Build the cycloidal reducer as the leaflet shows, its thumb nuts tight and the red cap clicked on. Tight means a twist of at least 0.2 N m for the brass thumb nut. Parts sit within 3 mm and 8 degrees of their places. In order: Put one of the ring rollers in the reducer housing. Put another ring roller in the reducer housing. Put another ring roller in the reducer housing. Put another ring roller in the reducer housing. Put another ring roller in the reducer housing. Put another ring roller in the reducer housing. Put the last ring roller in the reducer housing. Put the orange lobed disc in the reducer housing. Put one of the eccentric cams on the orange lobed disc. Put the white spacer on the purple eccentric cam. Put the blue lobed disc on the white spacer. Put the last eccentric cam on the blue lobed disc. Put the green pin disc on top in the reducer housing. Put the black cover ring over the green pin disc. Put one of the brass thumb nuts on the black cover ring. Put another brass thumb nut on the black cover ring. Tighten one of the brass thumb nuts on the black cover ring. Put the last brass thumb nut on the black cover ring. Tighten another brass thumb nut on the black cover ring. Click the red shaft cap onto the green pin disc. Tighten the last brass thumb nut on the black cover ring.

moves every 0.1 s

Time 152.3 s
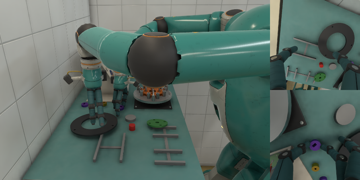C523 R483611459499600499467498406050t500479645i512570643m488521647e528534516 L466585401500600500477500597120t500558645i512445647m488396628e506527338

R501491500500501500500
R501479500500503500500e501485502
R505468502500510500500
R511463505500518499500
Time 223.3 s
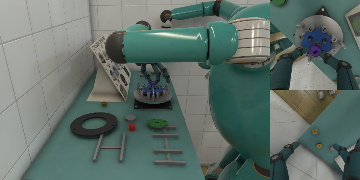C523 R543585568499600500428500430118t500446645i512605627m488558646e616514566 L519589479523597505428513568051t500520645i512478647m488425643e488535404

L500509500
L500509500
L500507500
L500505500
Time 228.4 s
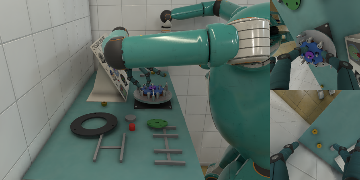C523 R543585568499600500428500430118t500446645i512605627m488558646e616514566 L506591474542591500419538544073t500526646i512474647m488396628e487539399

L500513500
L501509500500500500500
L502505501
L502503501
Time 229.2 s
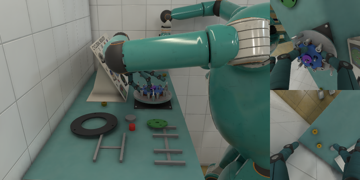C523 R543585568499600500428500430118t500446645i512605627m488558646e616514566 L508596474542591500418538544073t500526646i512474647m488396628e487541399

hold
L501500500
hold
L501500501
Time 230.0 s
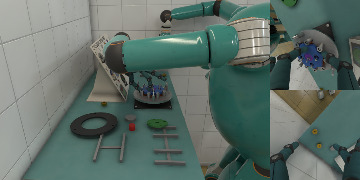C523 R543585568500600500428500430118t500446645i512605627m488558646e616514566 L509596474542591500418538544074t500526646i512474647m488396628e487541399

hold
hold
hold
L501501500
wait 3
L498499500
L496498500
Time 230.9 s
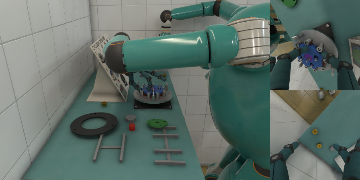C523 R543585568500600500428500430118t500446645i512605627m488558646e616514566 L508596474542591500419538544074t500526646i512474647m488396628e487541399

L496494500
L497489500
L497484500
L498482500
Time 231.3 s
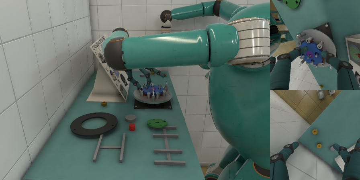C523 R543585568499600500428500430118t500446645i512605627m488558646e616514566 L507590474542591500418538544074t500526646i512474647m488396628e487539399

L500488500
L500496500
hold
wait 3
L499500500
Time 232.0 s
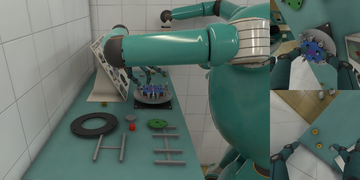C523 R543585568499600500428500430118t500446645i512605627m488558646e616514566 L507588474542591500418538544074t500526646i512474647m488396628e487537399

hold
hold
hold
L501490498499500500500t500519499i500482499m500551520
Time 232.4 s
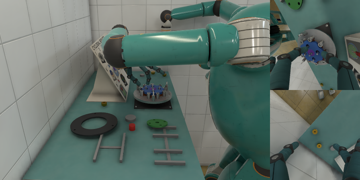C523 R543585568500600500428500430118t500446645i512605627m488558646e616514566 L507588474542591500418538544074t500526646i512474647m488397628e487537399

L503483493498498501500t500528499i500474499m500551519
L507490477494493506500t500528499i500474499m500542514
L511504461490489510500
L513514453489486513500i500492500
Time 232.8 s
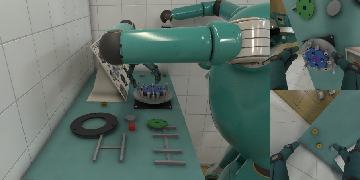C523 R543585568499600500428500430118t500446645i512605627m488558646e616514566 L510586462532595495410532529092t500555646i512447646m488444647e485533392

L514520451489485513500
L515521451490485513500
L514519451490485513500
L512518454491486513500
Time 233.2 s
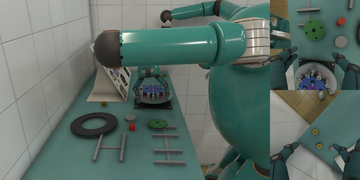C523 R543585568499600500428500430118t500446645i512605627m488558646e616514566 L516595440514598486401515504094t500556645i512445647m488444647e484531379

L511519459492487513500
L509519467494489511500
L506517477496492507500
L503514488498496504500
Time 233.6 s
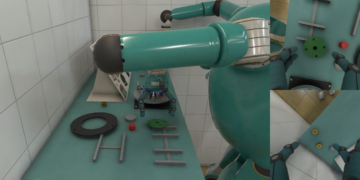C523 R543585568499600500428500430118t500446645i512605627m488558646e616514566 L519603427502598480401500489094t500556645i512445647m488444647e484533373

L501510495
L500505499
hold
hold
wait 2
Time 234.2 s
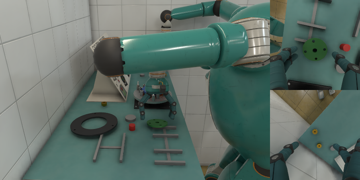C523 R543585568499600500428500430118t500446645i512605627m488558646e616514566 L519605427502598479401499488094t500556645i512445647m488444647e485534372

L500508499
L501515498500500501500
L501514498
L500509498
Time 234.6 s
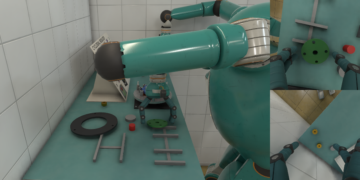C523 R543585568500600500428500430118t500446645i512605627m488558646e616514566 L519609426501598479401499489094t500556645i512445647m488444647e485537373

L499505498
hold
Lm500501500
L500501500
Lt500493500i500504500m500505500
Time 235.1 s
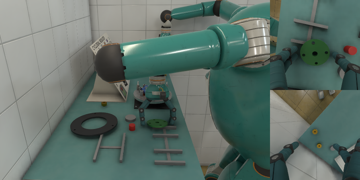C523 R543585568499600500428500430118t500446645i512605627m488558646e616514566 L519610426501598480401499488094t500556645i512445647m488444646e485538372

Lt500495500i500505500m500506500
hold
Li500505500m500506501
Lt500499500i500505500m500507501
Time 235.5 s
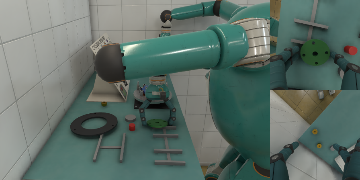C523 R543585568499600500428500430118t500446645i512605627m488558646e616514566 L519610426501598480401499488085t500551645i512450647m488447646e485538372

Li500505500
Lt500498500i500505500
Lt500497500i500505500
Lt500497500i500505500m500506500
Lt500497500i500505500
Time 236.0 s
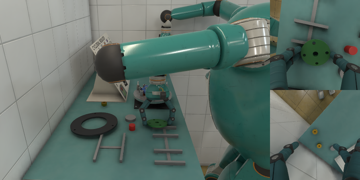C523 R543585568499600500428500430118t500446645i512605627m488558646e616514566 L519610426502598480401499489079t500549645i512456647m488450646e485538372

Lt500499500i500501500m500502500
Lt500494500i500505500m500504501
Lt500489500i500509500m500508501
Lt500487500i500511499m500510501
Lt500487499i500514499m500512500
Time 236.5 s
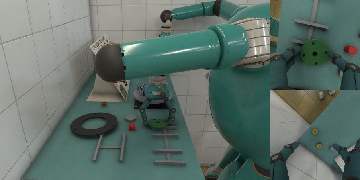C523 R543585568499600500428500430118t500446645i512605627m488558646e616514566 L519610426502598480401499489074t500545646i512456647m488453647e485538372

L499499500t500487499i500516498
L499490500i500517498
L500478501t500486499m500507500e498483501
L500468506501501500500
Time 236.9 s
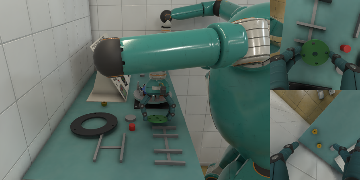C523 R542585568499600500428500430118t500446645i512605627m488558646e616514566 L519604426501598480401499489072t500546646i512457647m488456647e485534372

L500463512501502499500
L499465521502503499500
L499469531503505499500
L499476540504507499500
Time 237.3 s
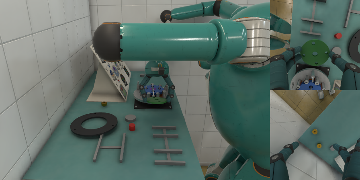C523 R543585568500600500428500430118t500446645i512605627m488558646e616514566 L518589437501599484400500495072t500546646i512457647m488456647e484526378

L499483548505509498500
L499491554506510498500
L498496556507510499500
L498498556507510500500
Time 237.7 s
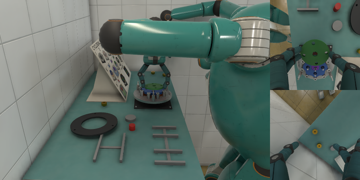C523 R543585568500600500428500430118t500446645i512605627m488558646e616514566 L518585461502600492401503510072t500546646i512457647m488456647e485526395

L499499553506509500500
L500504544505508500500
L500510532505506500500
L500512518503503500500
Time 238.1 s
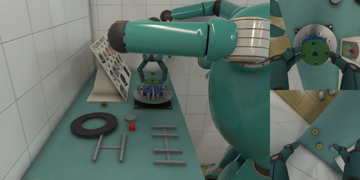C523 R543585568500600500428500430118t500446645i512605627m488558646e616514566 L518588478502600499402502521072t500546646i512457647m488456647e489528409

L501510507
L501506501
L500502500501500500500
hold
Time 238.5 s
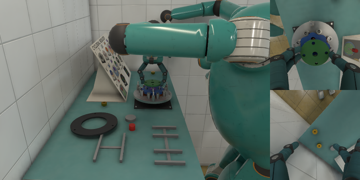C523 R543585568499600500428500430118t500446645i512605627m488558646e616514566 L518590479502600499402502521072t500546646i512457647m488456647e489530410

hold
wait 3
L501501499
L502502498501501500500
L501503498
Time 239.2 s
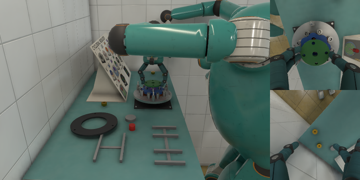C523 R543585568499600500428500430118t500446645i512605627m488558646e616514566 L519591479502600500402502522072t500546646i512457647m488456647e489530409

L500504499
L500505500
L500505500
L500505500e500499500
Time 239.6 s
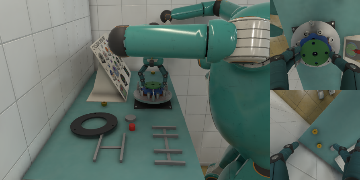C523 R543585568500600500428500430118t500446645i512605627m488558646e616514566 L518593479502600500402502522072t500546646i512457647m488456647e489532409

L500505500
L500503500
L500503500
L500503500
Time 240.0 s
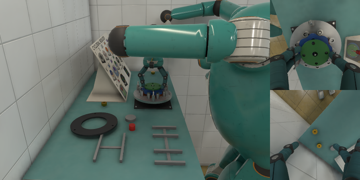C523 R543585568499600500428500430118t500446645i512605627m488558646e616514566 L518594479502600500402502522072t500546646i512457647m488456647e489532409

L500503499
L500503499
hold
hold
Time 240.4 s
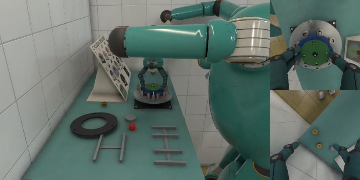C523 R543585568499600500428500430118t500446645i512605627m488558646e616514566 L518595479502600500402502522072t500546646i512457647m488456647e489532409

hold
Lt500493500i500508500m500503500
Lt500501500i500500501m500501500
Lt500502500i500498500m500498500
Lt500503500i500497500m500497500
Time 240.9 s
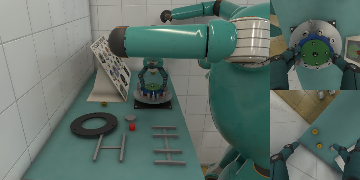C523 R543585568499600500428500430118t500446645i512605627m488558646e616514566 L519595479502600500402502522074t500546646i512456647m488455647e489532409

Lt500504500i500496499m500496500
Lt500507500i500493500m500495500
Lt500508500i500492500
Lt500509500i500493500
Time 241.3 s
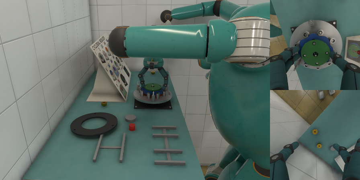C523 R543585568499600500428500430118t500446645i512605627m488558646e616514566 L519595479502600500403502522081t500548646i512449647m488450647e489532409

Lt500509500i500498500
Lt500510499
L498499500t500510499i500501500
L498496500t500511499
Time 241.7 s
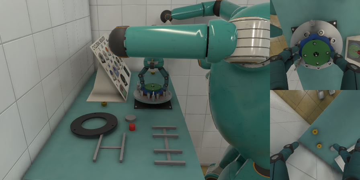C523 R543585568499600500428500430118t500446645i512605627m488558646e616514566 L519595478502600500403502522086t500552646i512448647m488449647e489532409

L498492500t500511499
L500489501t500500499
L501490501t500495500
Lt500494501
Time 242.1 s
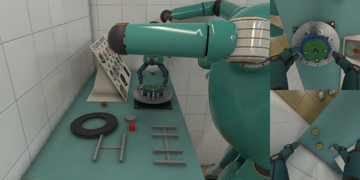C523 R543585568499600500428500430118t500446645i512605627m488558646e616514566 L519591479502600500402502522089t500555645i512449647m488449647e489530409

Lt500496501
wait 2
Lt500501500i500499500m500498500
Lt500507501i500494501m500493501
Lt500511502i500486501m500486501
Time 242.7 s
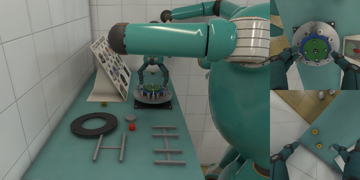C523 R543585568499600500428500430118t500446645i512605627m488558646e616514566 L519591479502600500402502522094t500556646i512445647m488446647e489530409

Lt500519500i500484501m500484501
Li500484499m500484499
Lt500509499i500490499m500489499
Lt500505499i500494499
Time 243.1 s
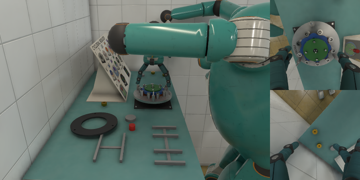C523 R543585568499600500428500430118t500446645i512605627m488558646e616514566 L519591479502600500402502522126t500573646i512427647m488427647e489530409

hold
hold
R501496500t500498500i500460520m500491500 L494500495500508500500t500489500i500509500m500509500
R501496499499499501500t500502500i500457520m500487500 L487499488500519500500t500488500i500512500m500512500
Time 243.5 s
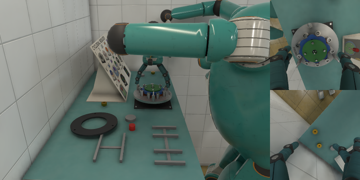C523 R543584568499600500428500430109t500446645i512590638m488554646e617514566 L517591477502600500405502531122t500569646i512430647m488430647e489530408

R502517498498498501500m500488500 L478498480500530500500t500489500i500511500m500511500
R503540498498498501500i500480503m500488500 L472497475499538499500t500492499i500510499m500510499
R503545498499498502500i500486501m500488500 L468497473499543499500t500494500i500511500m500511500
R502537498499498502500t500493501i500487500m500488500 L467497472500545499500t500494500i500511500m500511500
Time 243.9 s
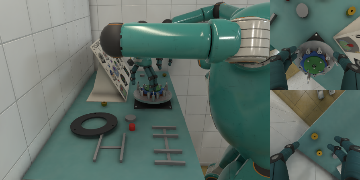C523 R544599567497600498431496428083t500448645i512558646m488540646e617519566 L504590466503600498438503578097t500559646i512444647m488444647e485528396

R502525498t500489500i500487500m500488500 L468497471500545499500t500494500i500512500m500511500
R501516499i500487500m500488500 L469496471500545499500t500494500i500512498m500511499
Ri500487500m500495500 L469496471500545498500t500493500i500512494m500511495
R501502500i500487500m500495500 L469497471500545498500t500492500i500512488m500512490
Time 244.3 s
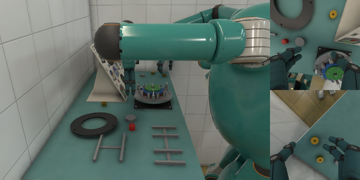C523 R544605566497600497431496428081t500438645i512542646m488529647e616522566 L491588453503600497501503600076t500552646i512459643m488458644e484527382

R500500500t500499500i500488500m500497500 L469497471500545498500t500492498i500505493m500508491
Ri500488500 L468498471500544498500t500491495i500504493m500504493
R500500500t500502500i500493500m500499500 L468503472500543498500t500491492i500503496m500503494
Rt500516501i500499500m500497500 L471510476500540498500t500491490i500503496
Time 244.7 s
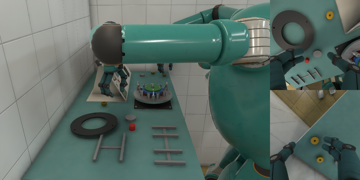C523 R544605566497600497431496428074t500438645i512531646m488526646e616522566 L477588440504600495562502579057t500540640i512466634m488466635e485526371

Rt500513500i500498500m500499500 L479522483500529499500t500495493
Rt500518500i500495500 L488531490500518499500t500497495
Rt500515499i500495500m500501500 L494533496500509499500t500498496e500512500
Rt500513500i500496500 L497530499t500499502i500502499m500502499
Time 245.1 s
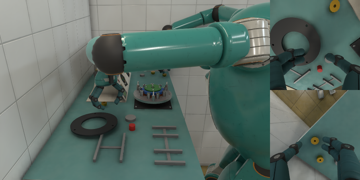C523 R544605566497600497431496428051t500458645i512527646m488525646e617522567 L472601436505600494579500562051t500535633i512467633m488467633e485531368

Rt500512500 L499522500t500501502i500500499m500500499
Rt500512500 L500514500t500499500
Rt500503500i500497500m500497500 L500507500t500499496i500499500m500499500
Rt500508498i500492498m500493498
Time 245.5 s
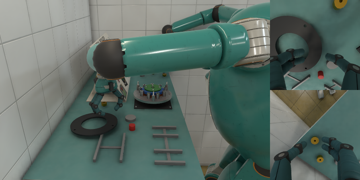C523 R544605566497600497431496428039t500469645i512525646m488525646e617522567 L471607436504600494579500562050t500534633i512467632m488467632e485534369

Rt500501500i500500501m500499500 Lt500500498
Rt500507499i500497499m500498499
Rt500502501i500504501m500504501
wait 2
R501507501 L501510500
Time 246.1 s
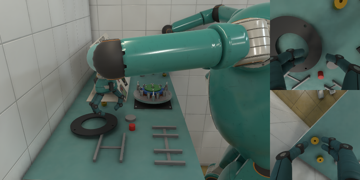C523 R544605566497600497431496428035t500473645i512525646m488525646e617522567 L471607436504600494579500562051t500535631i512467632m488467632e485534369

R501514502m500501500 L501519499
R501514501 L501520499
R500509501 L500514499500501501500
L500508499
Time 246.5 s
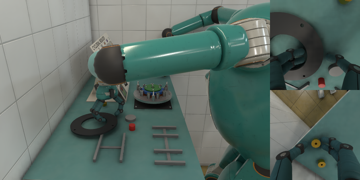C523 R545610567497600497431496428035t500473645i512525646m488526646e616524567 L472614436504600494579501561051t500535631i512467632m488467632e485538369

L500503500500500500500
L500501500
hold
Lt500496498i500504498m500504498
Lt500495498i500505498m500505498
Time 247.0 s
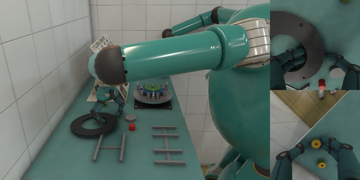C523 R545610567497600497431496428035t500473645i512525646m488526646e616524567 L472615436504600494579501561048t500533631i512468631m488468631e485538369

Li500505499
R500500500 Li500505500m500505500
Lt500495500i500505500m500505500
Lt500493500i500505500m500505500
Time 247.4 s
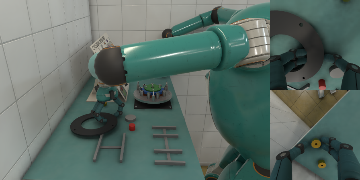C523 R545610567497600497431496428035t500473645i512525646m488526646e616524567 L472615436504600494579501561038t500529630i512474631m488474631e485539369

Lt500499500i500505500m500505500
Lt500498499i500502499m500502499
Lt500493496i500507497m500507497
Lt500486493i500510495m500510495
Lt500485493i500511495m500511495
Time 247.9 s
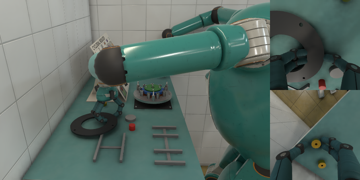C523 R545610567497600497431496428035t500473645i512525646m488526646e616525567 L472615436504600494579501561035t500527629i512475630m488475630e485539369

Lt500485494i500512495m500512495
Lt500486495m500512496
L500498500
L501489500
L501478501
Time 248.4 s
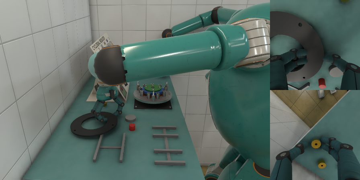C523 R544610567497600497431496428035t500473645i512525646m488526646e616525567 L472613436504600494579501561034t500526629i512475630m488476630e485538369

L504470505500498500500
L508467510500496500500
L512469516499493501500
L517473522499491501500
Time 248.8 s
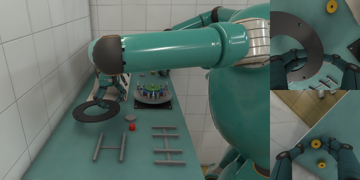C523 R544610567497600497431496428035t500473645i512525646m488526646e616524567 L475600440504600494575501566034t500526629i512475630m488476630e485532371

L522478527499489501500
L524483529499487502500
L526488532499487502500
L526491534499486502500
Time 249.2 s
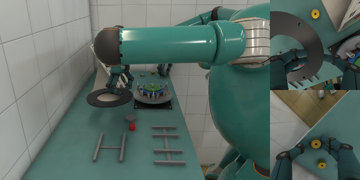C523 R545610567497600497431496428035t500473645i512525646m488526646e616525567 L485592453502600494562504579034t500526629i512475630m488476630e484529382

L527493536499485501500
L528494536500485501500
L528495536500485502500
L528496536500485502500e509495539
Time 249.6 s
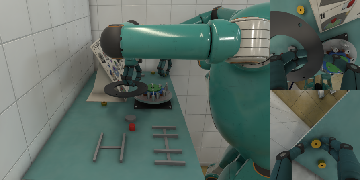C523 R545610567497600497431496428035t500473645i512525646m488526646e616525567 L498589469502600493542505591034t500526629i512475630m488476630e486529399

L528496536500485502500
L527495536500485502500
L528497536500485502500
L528498535500486502500
